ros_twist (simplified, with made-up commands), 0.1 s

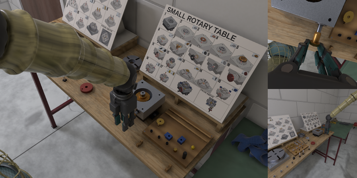R 571 -567 926, 0 0 -100, -8 -100 0, 28. Base. Camera 181 -946 1650, 53 45 -71, 65 -76 0

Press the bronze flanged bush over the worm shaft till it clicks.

twist: {linear: {x: 0.029, y: -0.001, z: 0.005}, angular: {x: 0.00, y: 0.00, z: 0.00}}
gripper: {position: 0.018}
cmd_vel: {linear: {x: 0.000, y: 0.000}, angular: {z: 0.00}}
